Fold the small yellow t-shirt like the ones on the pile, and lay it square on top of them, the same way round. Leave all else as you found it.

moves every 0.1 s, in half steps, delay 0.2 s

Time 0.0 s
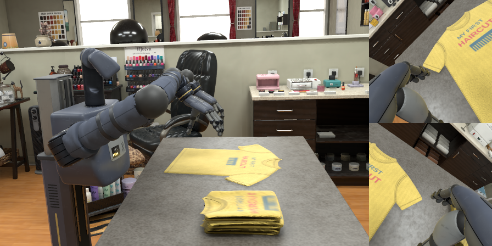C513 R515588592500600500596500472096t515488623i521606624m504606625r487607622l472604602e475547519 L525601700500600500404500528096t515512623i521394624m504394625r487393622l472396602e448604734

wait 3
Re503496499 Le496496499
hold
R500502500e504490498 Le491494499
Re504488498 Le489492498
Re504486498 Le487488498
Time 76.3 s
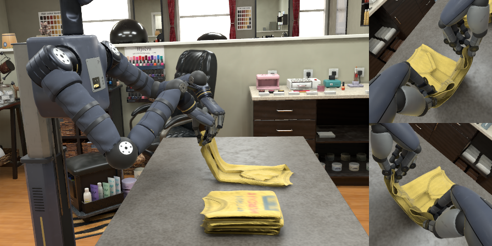C513 R512597596491598518599507514002t514540625i518555626m504557625r487549621l472551609e450585525 L521597624483598491426493567000t513459624i521449626m504446624r487453622l473451609e464567707

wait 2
B505500499
B517500498
B533500496
B546500495
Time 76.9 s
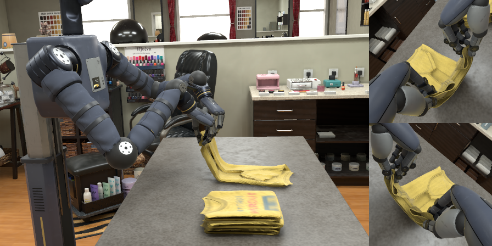C513 R512597596491598517599507514002t514540625i518555626m504557625r487549621l472551609e451585525 L521597624483598491426494567000t513459624i521449626m504446624r487453622l473451609e465567707

Rt505529487 B554500494
B558500493
Rl500499500 B557500493
B552500494
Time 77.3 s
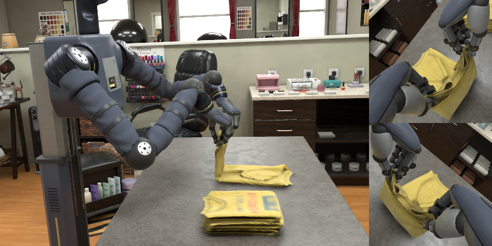C513 R530597591491598518599507512002t513540625i518555626m504557625r487549621l472551609e467585521 L539597619483598491427494568000t513459624i521449626m504446624r487453622l473451609e483567703

B541500495
B527500496
B512500498
hold
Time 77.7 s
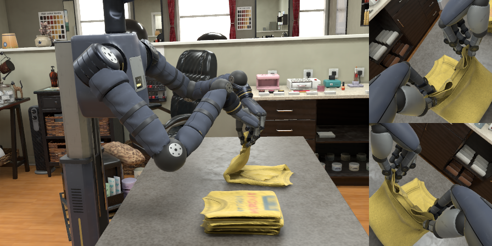C513 R552597585491598518599507511002t513540625i518555626m504557625r487549621l472551609e487585516 L562598613483598492428493569000t513459624i521449626m504446624r487453622l473451609e507567697

hold
hold
hold
hold
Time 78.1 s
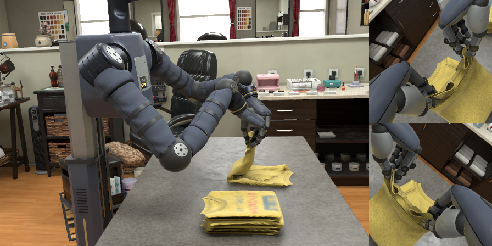C513 R554596584492598518599507510002t513540625i518555626m504557625r487549621l472550609e490585515 L563597612483598492429494570000t513459624i521449626m504446624r487453622l473451609e510567696

hold
hold
hold
hold
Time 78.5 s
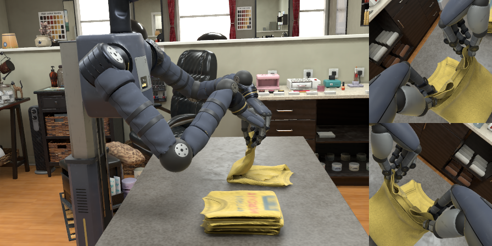C513 R554597584491598518599507510002t513540625i518555626m504557625r487549621l472550609e490585515 L564598612483598492429493570000t513459624i521449626m504446624r487453622l473451609e510567696

hold
R508506498501500503500 L508504498501500503500
R515510495502500504500 L516508494502500504500
R522512493503500507500 L520512492503500507500
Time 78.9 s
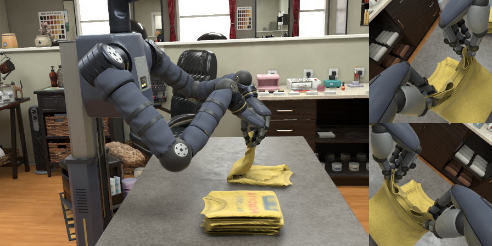C513 R554597584491598518599507510002t513540625i518555626m504557625r487549621l472550609e490585515 L564597612483598492429493570000t513459624i521449626m504446624r487453622l473451609e510567696

R523514491503500507500 L521514490503500507500
R523516491503500507500 L524516492503498507500
R523516491503500507500 L524516492503498507500
R526518493502500508500 L525516490502500508500
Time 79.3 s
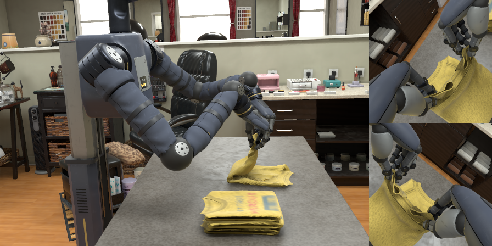C513 R558599583487597519599511510002t513540625i518555626m504557625r487549621l472550609e491584516 L568600610479597493429489570000t513459624i521449626m504446624r487453622l473451609e513568692

R526520493502500508500 L524518489502500508500
R527522491502500508500 L525520490502500508500
R529524493503500507500 L527520491503498509500
R528524494504500508500 L527520491504498508500
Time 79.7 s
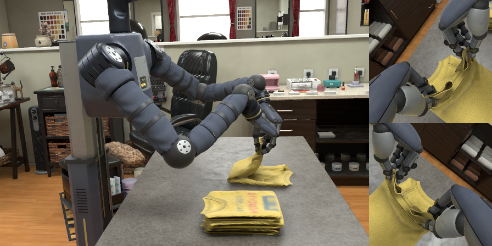C513 R562603581482596521598516511002t513540625i518555626m504557625r487549621l472550609e493583517 L572603609473596494429485569000t513459624i521449626m504446624r487453622l473451609e517569687

R526524493503500509500 L527522491504500508500
R525526490503500509500 L524526492503500509500
R524526489503500509500 L524528492503500509500
R524526489502500508500 L524530492503500509500
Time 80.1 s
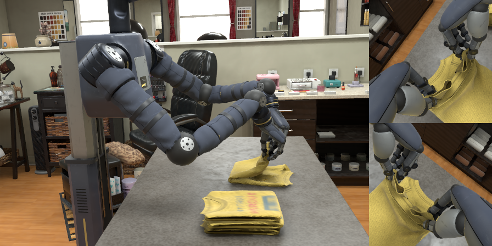C513 R568608580476594523597522511001t513540625i518555626m504557625r487549621l472550609e495581519 L578607607467594496430478568000t513459624i521449626m504445624r487453622l473451609e521569680

R525526490502500508500 L524528492502500508500
R522526493503500509500 L522528493503500507500
R519526493503500509500 L520526494504500508500
R519526493503502507500 L518526495504500508500
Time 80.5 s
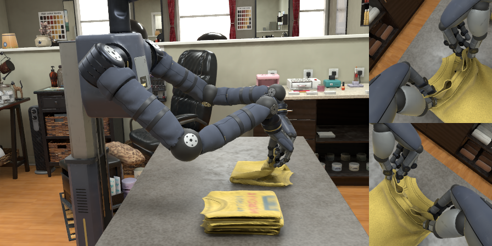C513 R574614578469592525595529512001t513540625i518555626m504557625r487549621l472550609e498579521 L583614605459591499432471568000t513459624i521449626m504445624r487453622l473451609e525569672

R517528492503502507500 L516526494503500507500
R513526494502500508500 L513526494503500507500
R512524496502500508500 L513524494503500507500
R512522496503500507500 L512522496503500507500
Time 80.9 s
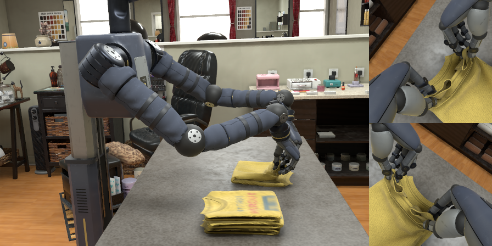C513 R578620576463589528593535512001t513540625i518555626m504557625r487549621l472550609e501577524 L587620604454589501434465567000t513459624i521449626m504445624r487453622l473451609e529569665

R509520497503500507500 L509520497503500507500
L506512499
R501504498
L499500502
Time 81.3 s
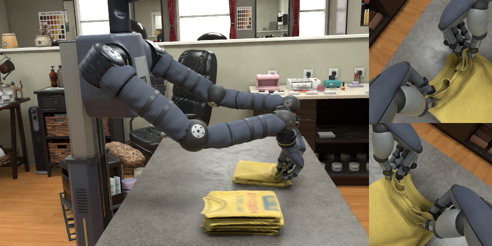C513 R580625576458586529591540514001t513540625i518555626m504557625r487549621l472550609e504574527 L589625603449586503436460566000t513459624i521449626m504445624r487453622l473451609e531567658

hold
hold
R506496499t505528487 L504498498t505476489m500505498
R512492496t504519492i502488495m500497498r500504501l499504500e512484493 L509494497t504484493i499511495m500501499r500495500l499496501
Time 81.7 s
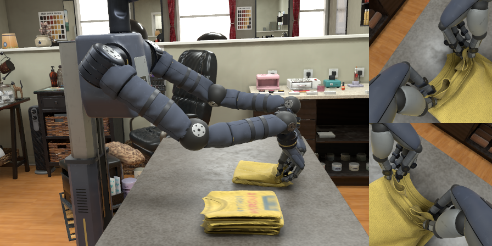C513 R580625576458586529591540513001t513540625i518555626m504557625r487549621l472550609e504574528 L590625603449586503436460566000t513459624i521449626m504445624r487453622l473451609e531567658

R515490495499500497500t502502497i502501498m500504499r500508500l499511501e514480490 L515492495t503501498i500496499m500494500r500491500l498488501
R517494492499500494500t501490499i502510499m500509500r500516500l500513500e513484492 L518492495498500496500t503513500i500487499m500490501r499479502l499483500
R519494493497500493500t501487500i501512500m500508501l501513500 L519492493497500493500t503515501i500487499m500490501r500485500l500487500
R522492493497500491500t500488501i501510500r500509500l501508499 L519492493498500492500t501513502i500489500r501492499l501493500
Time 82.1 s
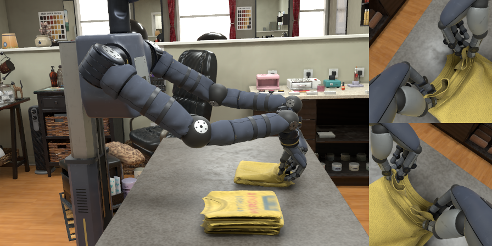C513 R582624575458586529591540513003t514539624i520556626m504558624r487553622l471555610e506571527 L591624603449586503436460566000t512458623i521447626m504443624r487448622l472446610e532566656

R520488494498500489500t500495501i501503500 L520486492498500489500t500505501i500496500m500498500l501496500
R519484493496500488500t500499500 L522482493494500487500t500501500
R516474494495500485500t500501500i500499500 L519474493494500484500t500499500l500499500
R509466497495500482500 L512466496495500482500
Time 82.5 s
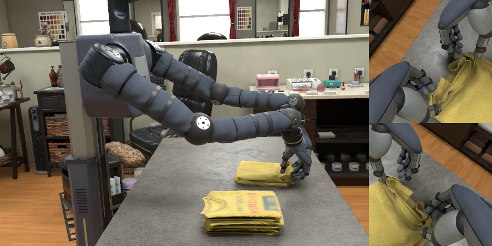C513 R587623574464589527593534513025t515526625i521567625m504566625r487566621l472568609e507569526 L596622601454589501434465567025t515473624i521433625m504433625r488434622l472432610e533565655

R500462500492500480500 L502460501494500480500
R491460503493500478500 L489460505493500478500
R478462507492500476500 L476464508491500477500
R470470509491500477500 L469470511491500477500
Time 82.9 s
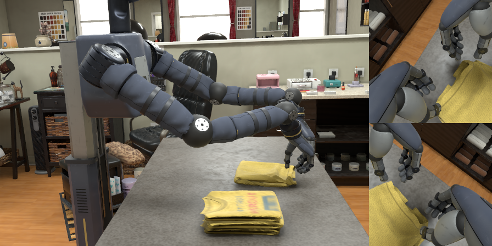C513 R589616572475594523597523511024t515527625i521566625m504566625r487567621l472568609e506571522 L599616600466594497431477568024t515473624i521433625m504434625r488434622l472431609e532566660

R478484507495500485500 L477482506494500484500
R492494504
R501500498500500500500
L503502499
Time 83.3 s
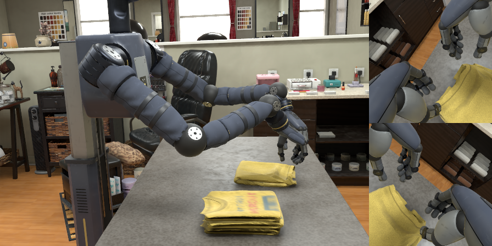C513 R585610574490598518599508510024t515527625i521566625m504566625r487567621l472568609e500575517 L594610602481598492428492569024t515473624i521434625m504434625r488434622l472431609e525570672

hold
hold
R498498503
hold
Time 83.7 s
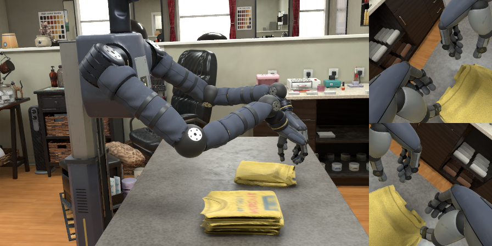C513 R585610574490598518599508510024t515527625i521566625m504566625r487567621l472568609e500575517 L595610602481598492428492569024t515473624i521434625m504434625r488434622l472431609e525570672

L500500500
hold
R498498499
hold
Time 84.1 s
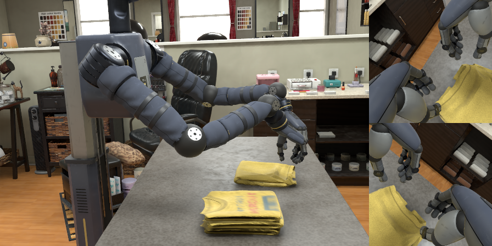C513 R585610574490598518599508510024t515527625i521566625m504566625r487567621l472568609e500575517 L595610602481598492428492569024t515473624i521434625m504434625r488434622l472431609e525570672

R492500502499500497500t500492500i500508500m500508500r500508500l500509500 L492498502498500499500t500509500i500492500m500491500r500491500l500491500
R482500505499500494500t500487500i500513500m500513500r500512500l501511500 L481498504498500496500t500513500i500488500m500487500r500489500l500487500
R470500509497500493500r500511500l500510500 L470498509498500492500r500489500e478504538
R463498512497500491500l500506500 L463500512498500489500
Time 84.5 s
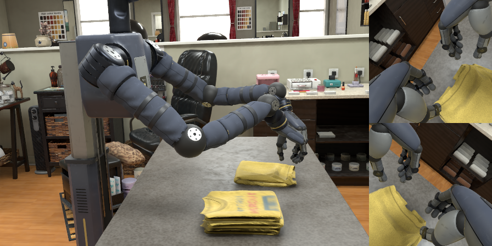C513 R585610574491598518599507510028t515526625i521568625m504568625r487569621l472571609e500576516 L594610602481598491428492569028t515475625i521431625m504431625r488431622l472429610e525570673

R461498513495500489500 L461500513496500488500
R459502511496500488500l500501500 L458502513495500489500
R456502512496500488500 L459502516495500489500
R454502513496500488500 L456504516496500488500
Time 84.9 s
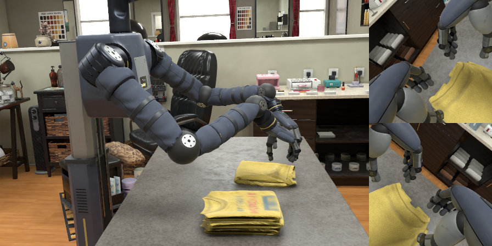C513 R579610576497599516599502510049t515515625i521579625m504579625r487579621l472581609e495580514 L588610604488599490428498569049t515485624i521422625m504421625r488421622l472419610e519572681

R452502514496500488500e473518487 L454504515496500488500
R451504516496500488500 L454504515494500487500
R452504514494500487500 L455504518494500487500
R451506516494500487500 L454504520495500485500
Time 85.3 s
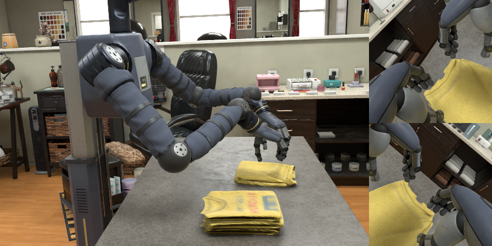C513 R569610579507599513599492510050t515514625i521579625m504579625r487580621l472582609e488585511 L578610607498599486428508569049t515485624i521422625m504421625r488421622l472419610e510573690

R451506516494500487500 L452504519495500485500
R452504514495498485500 L452506514494500487500
R458508513495498485500 L455510514494500487500
R460514514495500485500 L460514514495500485500
